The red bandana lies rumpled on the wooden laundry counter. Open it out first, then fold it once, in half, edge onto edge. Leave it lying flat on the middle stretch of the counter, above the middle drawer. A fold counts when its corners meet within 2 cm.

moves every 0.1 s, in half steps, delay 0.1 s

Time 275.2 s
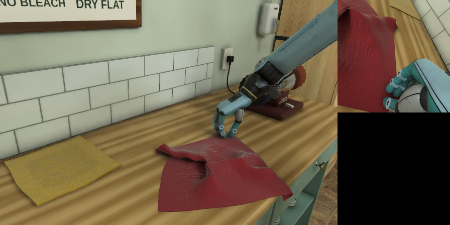C524 R549598444499600500401499483008t516535625i521558625m504559625r487559621l473561609e616488389

R437502588500464500500t498499500
R427502583502464501500
R423500580502464501500
R423500580502464501500t498499500
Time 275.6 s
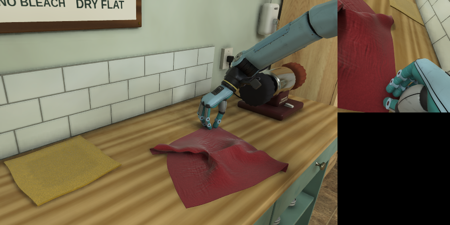C524 R539598457499600499406499465008t516535625i521558625m504559625r487559621l473561609e609500398

R427502575500466500500
R438502564500472500500t498499500
R452500549500478500500
R471500529
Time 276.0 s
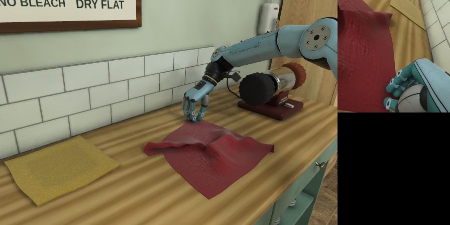C524 R527598471499600499415499447008t515535624i521558625m504559625r487559621l473561609e593525408

hold
hold
R500500497t498498500
hold
hold
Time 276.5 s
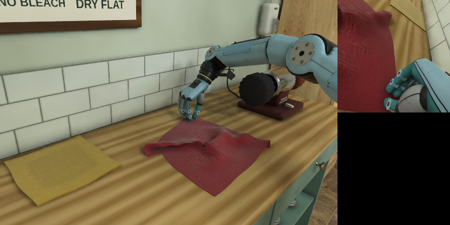C524 R525598473499600499417499445009t515535624i521558625m504559625r487559621l473561609e590530409

R498474496t499497500i500502500m500502500r500502500l500502500
R493452490t499493500i500506500m500505500r500505500l500506500
R484432478502504501500t500490500i500509500m500508500r500509500l500508500
R477430463502510501500t501490500i500511500m500510500r500510500l500509500
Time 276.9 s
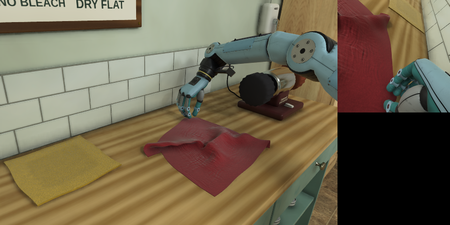C524 R524594472499600499417499445017t514530624i521562625m504562625r487562621l473565609e590528408

R475442457500524500500t501491500i500511500m500511500r500510500l500511500
R474458454500534500500t501491500i500511500m500511500r500511500l500511500
R474472451500542500500i500507500
R472478447500544500500r500504500
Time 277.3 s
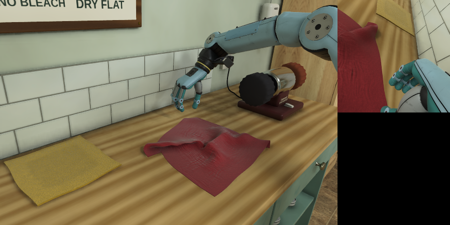C524 R519585465499600500410499457042t515518624i521576625m504576625r487576621l473578609e592514403

R470478443500544500500
R468478442501544498500
R467478441503544500500
R468480439501544498500
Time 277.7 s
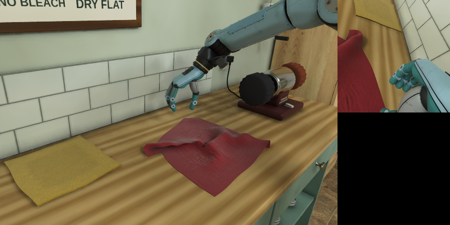C524 R513582455500600500401500486047t515516624i521578625m504578625r487578621l473580609e593496391

R468482439500544500500
R468486442500544500500
R470490443502544501500
R470494443502544501500
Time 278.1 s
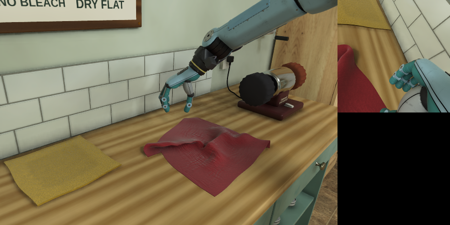C524 R508580446500600500400500509047t515516624i521578625m504578625r487578621l473580609e592488383

R472498444500544500500
R473502445500544500500
R473504445501544498500
R476506445501544498500
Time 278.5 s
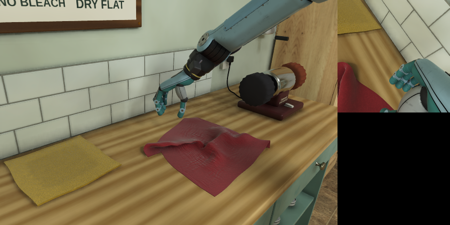C524 R503580437500600500406500535047t515516624i521578625m504578625r487578621l473580609e587480372

R473508445501544498500
R475510447500544500500
R473510445502544501500
R475508447502544501500
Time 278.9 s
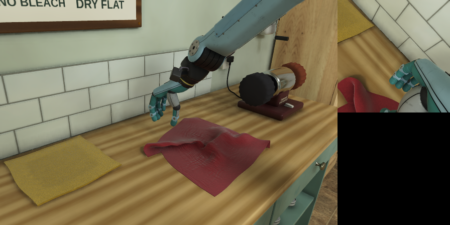C524 R499582428500600500419500558047t515516624i521578625m504578625r487578621l473580609e578476359

R475506449501540498500
R479504455501536498500
R485502469501524498500
hold
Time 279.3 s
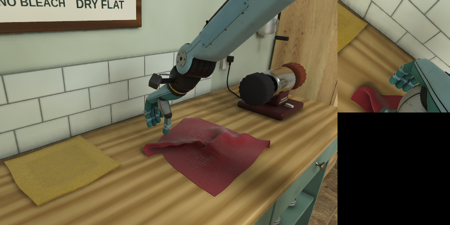C524 R494584419500600500435500576047t515516624i521578625m504578625r487578621l473580609e565476342

hold
R501498498500502500500
hold
hold
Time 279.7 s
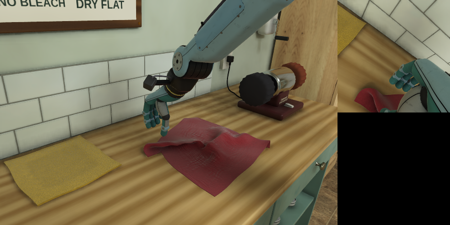C524 R494584418501600500437500578047t515516624i521578625m504578625r487578621l473580609e561477337

R490512493500488500500t500503500i500498500m500498500r500498500l500499500
R480530487500478500500t500505500i500495500m500495500r500495500l500496500
R473546485499472502500t500506500i500497500m500499500l500495500
R475554484500474503500t500501500i500499500m500499500r500499500l500499500
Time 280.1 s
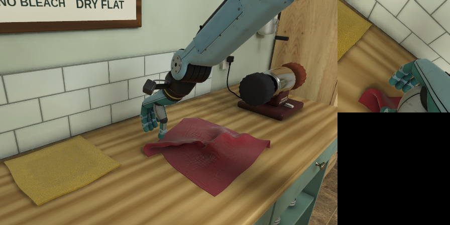C524 R491587417501600500432500573040t515520624i521574625m504575625r487575621l473577609e562478340

R484554488500482503500t500501500i500499500m500499500r500499500l500499500
R492548491t501508498i500495499m500496499
R498530496t500501500i500499500m500499500
Rt500498500m500499500
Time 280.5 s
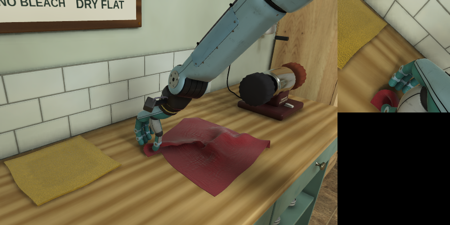C524 R488597416500600500425500566032t516525623i521571625m504573625r487573621l473576609e563481351

hold
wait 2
Ri500498500m500499500r500498500l500499500
Rt500504500i500495500m500495500r500495500l500495500
Ri500495500
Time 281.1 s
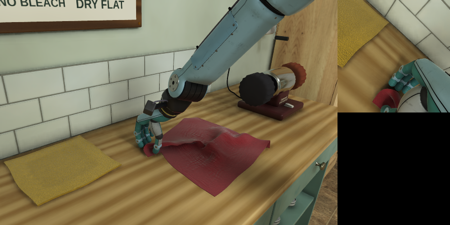C524 R488598416500600500425500566036t515521624i521572625m504572625r487573621l473575609e563481352

Ri500495500m500495500r500495500l500495500
Rt500503500i500495500m500495500r500495500l500495500
Ri500495500m500495500r500495500l500495500
Rt500503500i500495500m500495500r500495500l500495500
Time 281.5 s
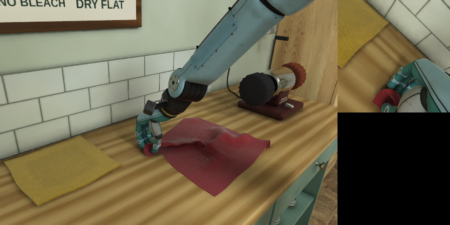C524 R488598416500600500425500566024t515526624i521565625m504565625r487565622l472568609e563481352

Rt500503500i500495500m500495500r500495500l500495500
Rt500503500i500495500m500495500r500495500l500495500
Rt500504500i500495500m500495500r500495500l500495500
Rt500504500i500494500m500495500r500495500l500495500
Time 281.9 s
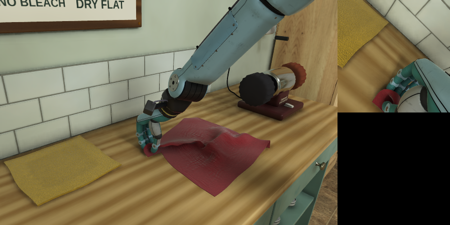C524 R488598416500600500425500566016t515529624i521559626m504559625r487560622l472562609e563481352

Rt500504500i500494500m500495500r500495500l500494500
Rt500504501i500494500m500495500r500495500l500494500
Rt500504500i500494499m500495500r500495500l500494500
Rt500506500i500493498m500494500r500495500l501494500
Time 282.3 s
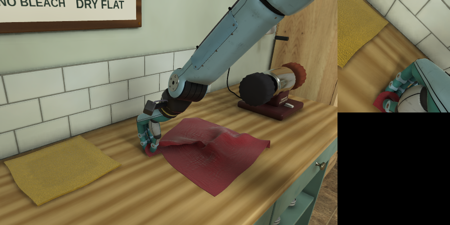C524 R488598416500600500425500566006t515532624i521553626m504553626r487554622l472555609e563481352

Rt500507499m500494499r500495500
Rm500496499
Rt501509498
Rt501517495i498491497m500495498
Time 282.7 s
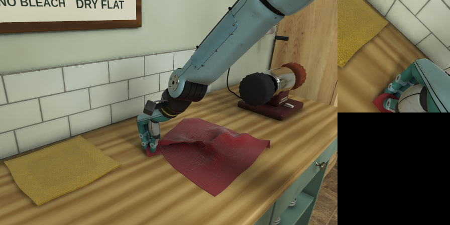C524 R488598416500600500425500566001t515534625i522550626m504549626r487548622l473549610e563481352

Rt502524491i498487495m501493496
Rt503525490i498486494
Rm501492496
Rt503525490i499486494
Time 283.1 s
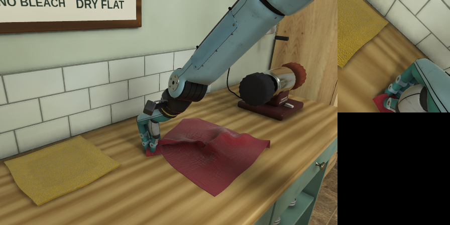C524 R488598416500600500425500566000t515536625i520550626m505549626r487547622l473549609e563481352

hold
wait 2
Rt502525490
hold
R499490502498500499500
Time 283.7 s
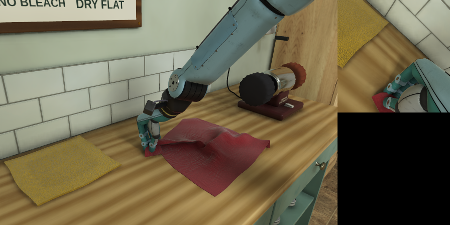C524 R488598416500600500425500566000t516536625i524550626m504549626r487547622l473549609e563481352

R494472511496502495500
R487452520493502492500
R480438527490504487500
R468438536486504485500
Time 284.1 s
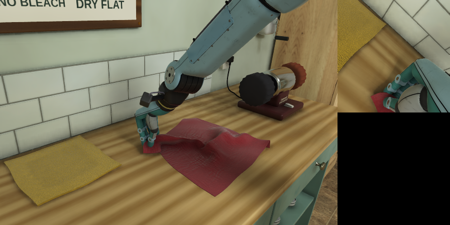C524 R487593418503600497425504567000t516536625i524550626m504549626r487547622l473549609e561482350

R452450544484506481500
R441474546483506480500
R431502536484506481500
R428524524486504485500
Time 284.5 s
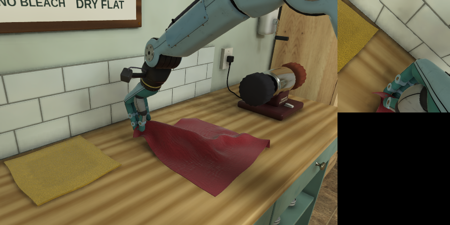C524 R477586426515598486429520568000t516536625i524550626m504549627r487547622l473549609e549492349

R428538509492502491500
R436540502495500496500
R447534498498500499500
R461524496
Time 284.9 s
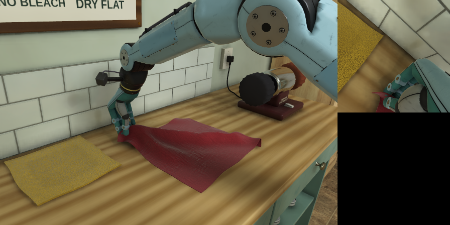C524 R467592427519597482431526568000t516536625i524550626m504549627r487547622l473549609e541503353

hold
hold
R501498498
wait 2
Rt501523491i496488495m501493496r500501500l499501500
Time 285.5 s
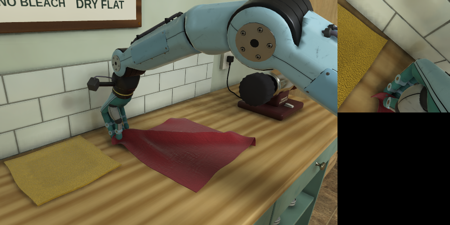C524 R463595426519597482431526568000t516536625i524550626m504549627r487547622l473549609e538509354

Rt500511496i497498499m500502498r500508500l499505500
Rt499497499i498510500m500512499r500515500l498519501
Rt500490500i499516500m500517499r500517500l500520500
Rt500488500i499516499m500516499l501513499
Rt500492500i500510499m500508500r500507500l501505499
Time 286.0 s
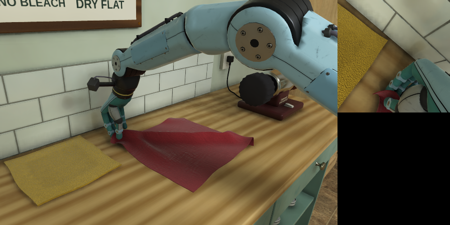C524 R463595426519597482431526568011t515533624i521559626m504560625r487561622l471565610e538509354

Rt500498500i500503500
hold
Rm500499500
Ri500499500
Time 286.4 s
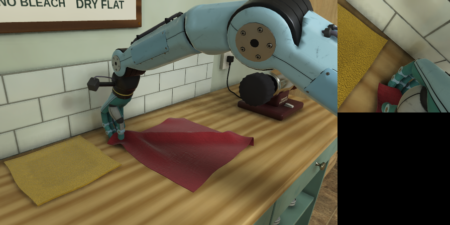C524 R463595426519597482431526568026t515526625i521567625m504567625r487568622l472570609e538509354

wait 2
R502474501500498503500
R504452508504496505500
R516436522506490509500e525466503
R534438535506484509500
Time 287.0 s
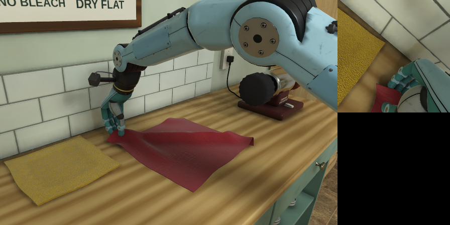C524 R463591428517597483430524567026t515526625i521567625m504567625r487568622l472570609e539507354

R554454548506476509500
R568474555504468511500
R581490562506462512500
R591496569505460514500
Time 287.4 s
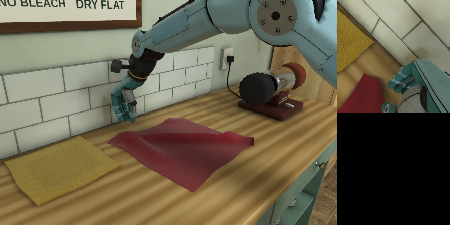C524 R473584438513599490417517554026t515526625i521567625m504567625r487568622l472570609e550499362

R595498573503460512500
R597498574504460511500
R597500574504460511500
R597498574504460511500
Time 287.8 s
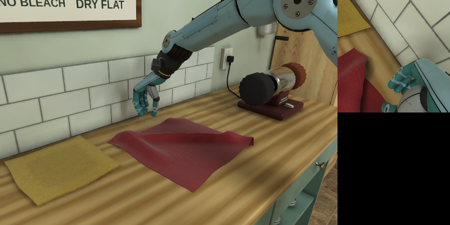C524 R487585449509599494407511535026t515526625i521567625m504567625r487568622l472570609e561497373

R599498575503460512500
R597500571503458512500
R588504565503458512500
R576508556504460511500
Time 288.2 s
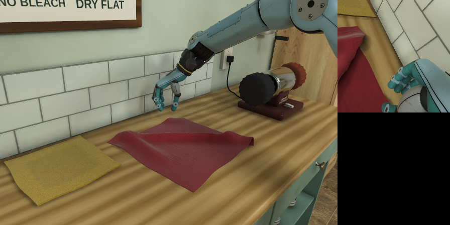C524 R503585462503600498401504512026t515526625i521567625m504567625r487568622l472570609e576500386

R563532546504470508500
R553554539502482504500
R537564527
R523556517500494500500
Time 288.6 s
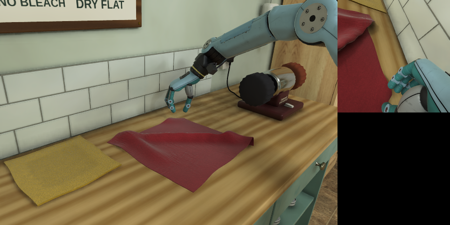C524 R513591471499600500400499495026t515526625i521567625m504567625r487568622l472570609e584507396

R508534506
R506514502500498500500
hold
hold
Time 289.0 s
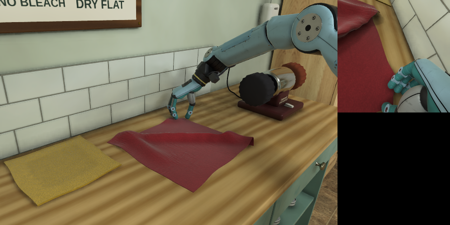C524 R515598472499600500400499493026t515526625i521567625m504567625r487568622l472570609e586512400

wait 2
R500500497
R500504497
R501506498
R501504498
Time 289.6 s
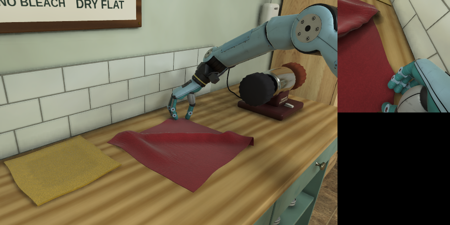C524 R515598472499600500400499493026t515526625i521567625m504567625r487568622l472570609e585513400

R501502498
R504502501
R512500514500504500500
R522500531500508500500t499500500
R530500547500510500500
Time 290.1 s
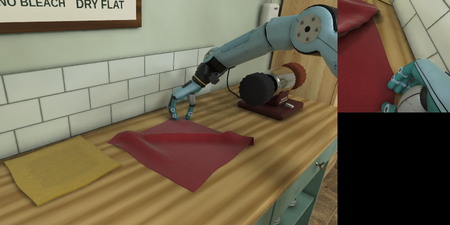C524 R515599473499600500400499494026t516527624i521567625m504567625r487568622l472570609e586513400

R532500554500510500500
R532500551500510500500i500501500
R527500545500510500500
R520500530t499499500
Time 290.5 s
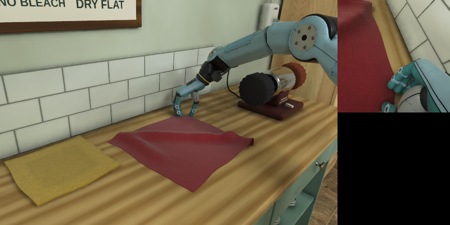C524 R521599482499600499400499500026t515527624i521567625m504567625r487568622l472570609e587520404

hold
hold
hold
Ri500499500
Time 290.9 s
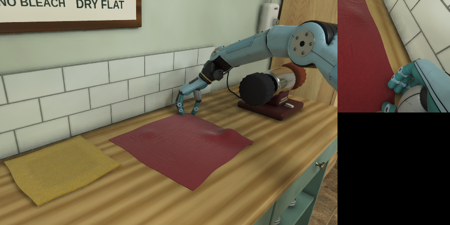C524 R522599485499600499400499502026t515527624i521568625m504567625r487568622l472570609e588521405

hold
R502494497t499496500i500501500m500502500r500502500l501502500
R505474494t499492500i500506500m500506500r500505500l501505500
R508452486t500488500i500510500m500509500r500508500l500509500
R517434473502494501500t501490500i500511500m500510500r500510500l500510500
R529432461502486501500t501491500i500510500m500510500r500511500l500508500
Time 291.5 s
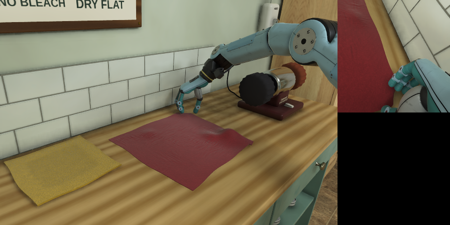C524 R523596485499600499400499503039t514519624i521573625m504573625r487573622l473575609e588519404

R537448453502474501500t500493500i500507500m500508500r500509500l500507500
R541466451500464500500m500505500l500506500
R546480447500456500500t500498500i500502500
R550486442499454502500l500501500
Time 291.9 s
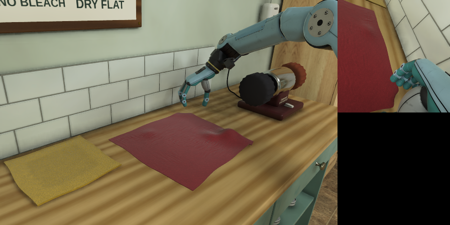C524 R528587478499600500401499490059t515510624i521584625m504584625r487585622l472586609e593509400

R551490441499454502500
R552492439499454502500
R555498436500454500500
R560500432500454500500
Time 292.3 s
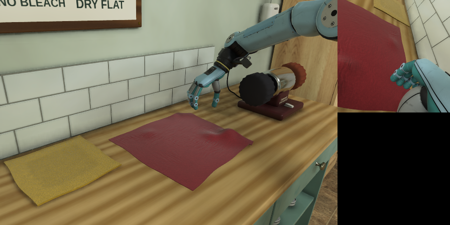C524 R538585467498600500408498460060t515509624i521584625m504584625r487585622l472587609e600503399

R563506428498454499500
R565512426498456499500
R560514432498462499500
R549512444500468500500
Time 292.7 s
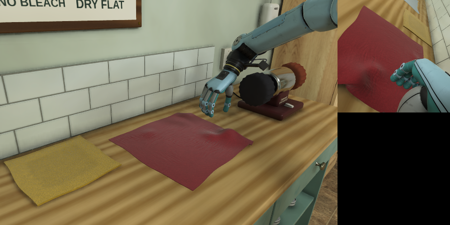C524 R547586456498600500420498440060t515509624i521584625m504584625r487585622l472587609e604499396

R531506465
R515502483
hold
hold
